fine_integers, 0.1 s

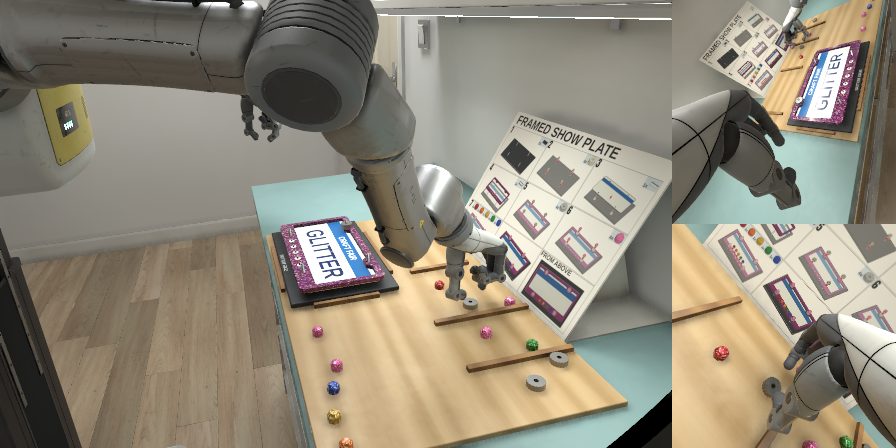R 717 -156 37, 1 1 -100, 94 35 1, 19, tips 16 26 122, 17 76 124, 7 47 80, -11 44 71. L 431 387 211, 0 0 -100, -71 71 0, 18, tips 16 -27 122, 17 -75 124, 7 -47 80, -11 -43 72. Base. Camera 364 -862 500, 17 91 -39, 98 -21 -7
71732,-15594,3707,17912,25757,148,1889,1566,2607,12214,1725,7561,12372,679,4670,8017,-1075,4353,7113,43081,38670,21109,12051,-28975,-34,1813,1574,-2653,12211,1739,-7469,12398,655,-4704,8033,-1069,-4314,7160,0,0,0

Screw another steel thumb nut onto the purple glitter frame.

71613,-15548,2522,17922,25751,154,1869,1499,2610,12209,1689,7503,12372,674,4675,7941,-1073,4366,7051,43108,38664,21107,12050,-28979,-48,1796,1536,-2674,12203,1656,-7441,12353,649,-4710,8098,-1071,-4313,7168,-6,-2,3
